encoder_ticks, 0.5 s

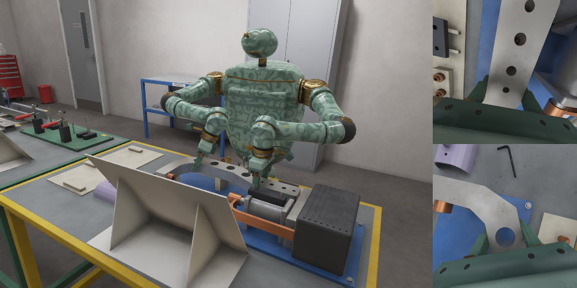R joints 90 17 -89 95 118 -137 14, 509 -106 72, 16 -37 -92, -92 -40 0, 57. L joints 83 33 -74 88 115 -118 -1, 548 174 68, 0 0 -100, 100 -6 0, 60. Torso joints 281. Base. Camera 1356 419 545, -83 -43 -36, -46 89 2
3073,2241,1031,3128,3393,484,2211,57,2994,2419,1203,3051,3362,705,2038,60,281,0,0,2048

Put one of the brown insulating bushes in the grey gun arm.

3074,2241,1030,3127,3393,485,2210,84,2994,2418,1203,3049,3363,705,2037,84,281,0,0,2048
